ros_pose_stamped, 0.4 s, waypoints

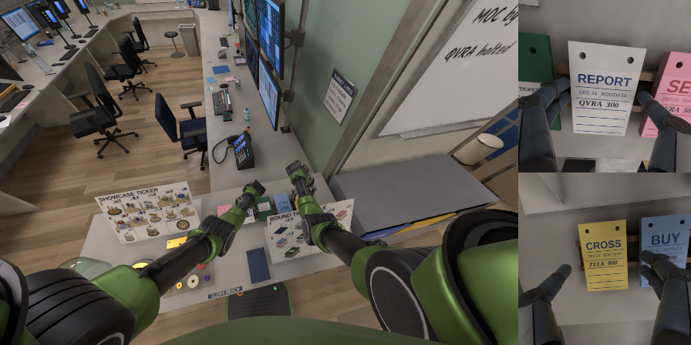R 565 -310 84, -21 -2 -98, -12 99 0, 97, tips 0 -57 145, 12 57 147, -12 57 147. L 516 37 30, -5 0 -100, -12 99 0, 96, tips 0 57 145, 12 -56 147, -12 -56 147. Base. Camera 108 -8 989, 58 -5 -81, -9 -100 0
right_pose: {position: {x: 0.5646, y: -0.3095, z: 0.0842}, orientation: {x: 0.060, y: -0.993, z: 0.005, w: 0.104}}
right_gripper: {position: 0.0968}
right_thumb: {thumb_x: 0.0000, thumb_y: -0.0571, thumb_z: 0.1454}
right_index: {index_x: 0.0115, index_y: 0.0568, index_z: 0.1466}
right_middle: {middle_x: -0.0115, middle_y: 0.0568, middle_z: 0.1466}
left_pose: {position: {x: 0.5160, y: 0.0371, z: 0.0299}, orientation: {x: 0.061, y: -0.998, z: 0.001, w: 0.026}}
left_gripper: {position: 0.0962}
left_thumb: {thumb_x: 0.0000, thumb_y: 0.0571, thumb_z: 0.1455}
left_index: {index_x: 0.0115, index_y: -0.0562, index_z: 0.1466}
left_middle: {middle_x: -0.0115, middle_y: -0.0562, middle_z: 0.1466}
base: {forward: 0.0000, left: 0.0000, turn_left: 0.000}

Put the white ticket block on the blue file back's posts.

right_pose: {position: {x: 0.5647, y: -0.3096, z: 0.0841}, orientation: {x: 0.060, y: -0.993, z: 0.005, w: 0.104}}
right_gripper: {position: 0.0971}
right_thumb: {thumb_x: 0.0000, thumb_y: -0.0573, thumb_z: 0.1454}
right_index: {index_x: 0.0115, index_y: 0.0570, index_z: 0.1464}
right_middle: {middle_x: -0.0115, middle_y: 0.0570, middle_z: 0.1464}
left_pose: {position: {x: 0.5156, y: 0.0371, z: 0.0303}, orientation: {x: 0.061, y: -0.998, z: 0.002, w: 0.024}}
left_gripper: {position: 0.0694}
left_thumb: {thumb_x: 0.0000, thumb_y: 0.0380, thumb_z: 0.1449}
left_index: {index_x: 0.0115, index_y: -0.0414, index_z: 0.1465}
left_middle: {middle_x: -0.0115, middle_y: -0.0415, middle_z: 0.1465}
base: {forward: -0.0004, left: 0.0004, turn_left: 0.000}
